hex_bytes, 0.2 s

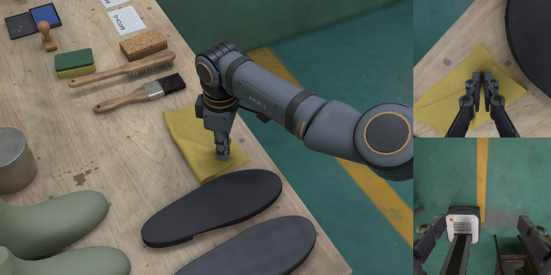R 630 679 1195, 0 100 0, 91 0 42, 106. L -9 771 671, 0 100 0, -27 0 -96, 4. Camera 1694, -4 74 68, 100 6 0

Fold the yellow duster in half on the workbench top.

800800800800800800001809832800800800800FF5
